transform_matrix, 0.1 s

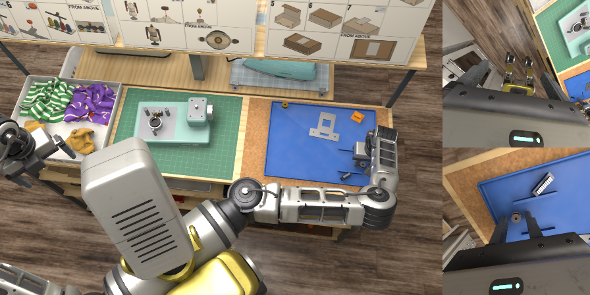R -22 -668 24, 1 0 -100, 72 70 0, 37. L 386 118 422, 0 0 -100, 0 -100 0, 110. Base. Camera -152 -64 1236, 36 -20 -91, -60 -80 -7
right matrix: -0.697 0.717 0.006 -0.022 0.717 0.697 -0.002 -0.668 -0.006 0.003 -1.000 0.024; gripper: 0.037
left matrix: 1.000 0.002 0.001 0.386 0.002 -1.000 0.000 0.118 0.001 0.000 -1.000 0.422; gripper: 0.110
base: 0.000 0.000 0.000

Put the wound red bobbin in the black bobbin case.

right matrix: -0.697 0.717 0.002 -0.022 0.717 0.697 -0.001 -0.667 -0.002 0.001 -1.000 0.024
left matrix: 1.000 0.002 0.001 0.386 0.002 -1.000 -0.001 0.118 0.001 0.001 -1.000 0.422
